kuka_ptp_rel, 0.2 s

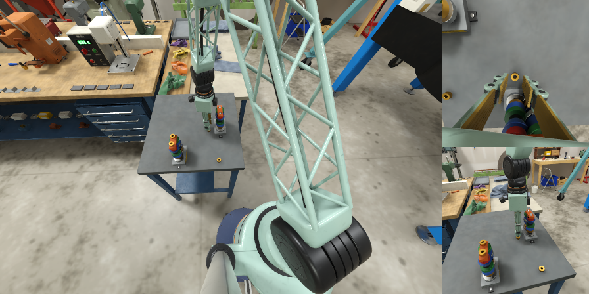R joints -22 44 118 0 18 -57, 653 255 69, 0 0 -100, 98 -17 0, 40. Torso joints 260. Camera 48 206 793, 51 -3 -86, -5 -100 0

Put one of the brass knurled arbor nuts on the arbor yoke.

PTP_REL {A1 0.01, A2 0.01, A3 -0.01, A4 0.02, A5 0.00, A6 -0.05}
